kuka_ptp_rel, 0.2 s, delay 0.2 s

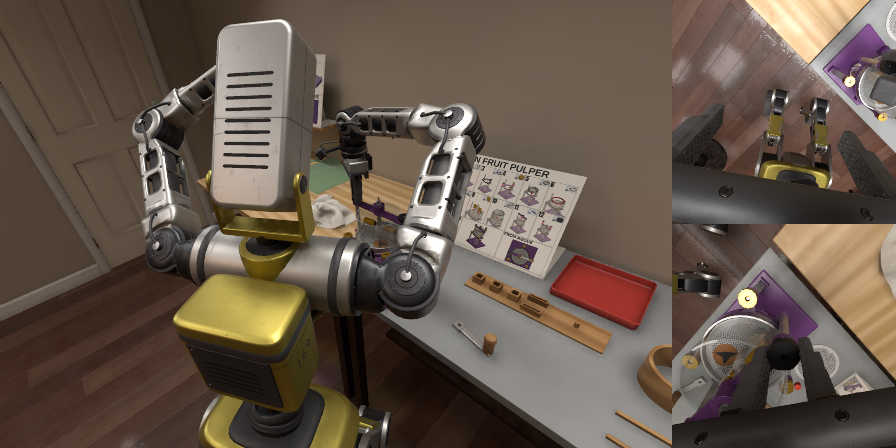R joints 124 13 -110 83 -56 84 123, 449 -27 265, 0 0 -100, 88 48 0, 28. L joints 132 33 -87 86 -54 116 -117, 376 150 437, 0 0 -100, 0 -100 0, 110. Torso joints 363. Base. Camera -339 -269 704, 78 31 -54, 31 -95 -10

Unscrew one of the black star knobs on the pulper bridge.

R: PTP_REL {A1 -1.53, A2 0.49, A3 2.33, A4 0.03, A5 -1.82, A6 1.44, A7 -23.08}
R: GRIP(0.3)
L: PTP_REL {A1 0.07, A2 -0.06, A3 0.03, A4 -0.12, A5 0.04, A6 0.09, A7 -0.02}
